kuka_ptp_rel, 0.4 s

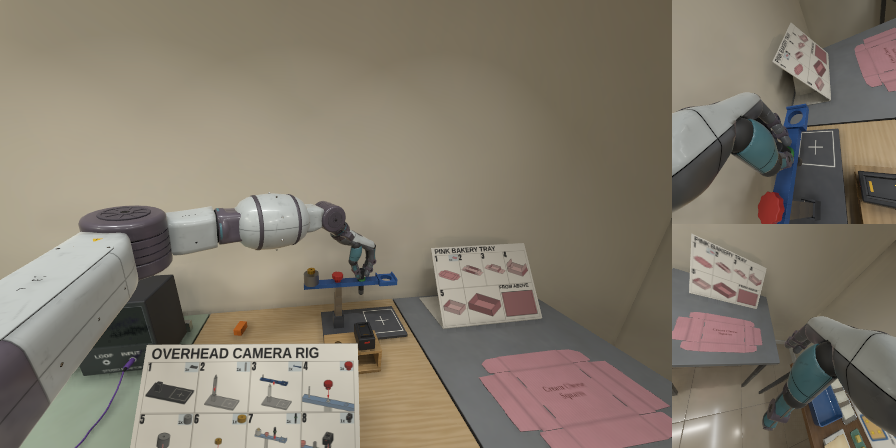R joints 35 95 14 101 91 -75 13, 619 -607 1246, 0 0 -100, 100 0 0, 119, tips 21 -13 152, 30 130 154, 6 130 155. L joints 125 48 -101 81 95 -47 5, 900 251 1053, 2 -4 -100, -87 48 -3, 12, tips 21 -41 153, 30 -72 153, 6 -76 154. Torso joints 449. Base. Head 25 17. Camera 216 38 1450, 87 40 -30, 42 -91 0

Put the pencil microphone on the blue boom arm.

R: PTP_REL {A1 0.32, A2 -0.34, A3 0.01, A4 0.04, A5 -0.23, A6 -0.35, A7 -0.05}
L: PTP_REL {A1 1.50, A2 0.11, A3 0.79, A4 0.31, A5 -0.37, A6 -2.03, A7 1.58}
L: GRIP(18.7)
L: SET_thumb({thumb_x 0.0, thumb_y 5.0, thumb_z 0.3})
L: SET_index({index_x 0.2, index_y -5.9, index_z 0.8})
L: SET_middle({middle_x -0.2, middle_y -4.1, middle_z 0.3})
